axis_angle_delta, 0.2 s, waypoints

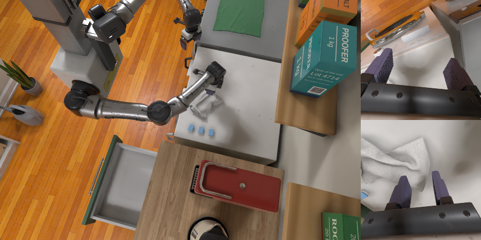R 617 59 929, 0 -1 -100, 10 100 -1, 40. L 446 298 973, 0 0 -100, 57 82 0, 94. Base. Camera 598 -535 2036, -8 32 -94, 97 24 0

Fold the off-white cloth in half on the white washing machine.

right position: 0.8 1.0 -0.2; rotation: 0.00 0.00 -1.00 17.5
left position: 0.0 0.0 0.0
base: 0.0 0.0 0.0
